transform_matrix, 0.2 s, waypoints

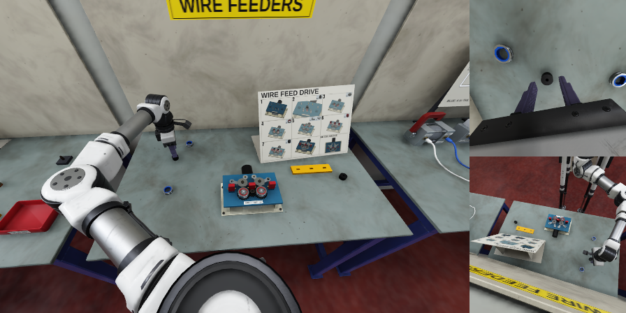R 815 222 54, 0 0 -100, -97 -25 0, 44. Base. Head -4 47. Camera 250 -5 598, 68 -5 -73, -7 -100 0
matrix: 0.248 -0.969 -0.003 0.815 -0.969 -0.248 -0.001 0.222 0.000 0.003 -1.000 0.054; gripper: 0.044
base: 0.000 0.000 0.000
head: -0.068 0.815

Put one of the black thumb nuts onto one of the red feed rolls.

matrix: 0.248 -0.969 0.005 0.817 -0.969 -0.248 -0.002 0.226 0.003 -0.004 -1.000 0.042
